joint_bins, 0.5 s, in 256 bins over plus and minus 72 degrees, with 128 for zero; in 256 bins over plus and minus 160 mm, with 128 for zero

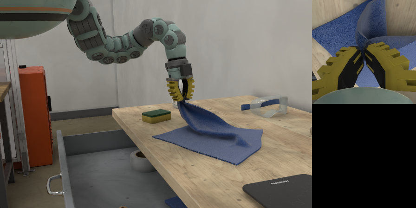R joints 62 5 -26 31 -66 -38 33, 404 -280 1017, -2 -14 -99, 81 -58 7, 3. Torso joints 778. Camera -608 -718 1233, 86 46 -21, 46 -89 -3

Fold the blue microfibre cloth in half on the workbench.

152 121 120 127 128 133 142 15 128
